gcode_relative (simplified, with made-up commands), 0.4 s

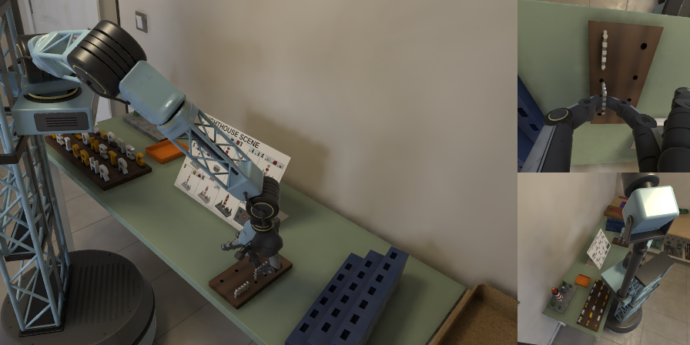R 619 -469 71, 11 15 -98, -56 83 7, 1, tips 0 -13 176, 30 119 162, 0 11 178, -30 120 161. Base. Camera 331 -1312 951, 24 81 -54, 97 -24 8

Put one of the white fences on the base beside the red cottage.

G91 G1 X-28.5 Y75.7 Z39.0 A0.1 B0.3 C7.1 S0.4
M100 (thumb) 0.0 1.1 0.4
M100 (index) 0.0 -6.0 4.0
M100 (ring) 0.0 -9.7 6.7
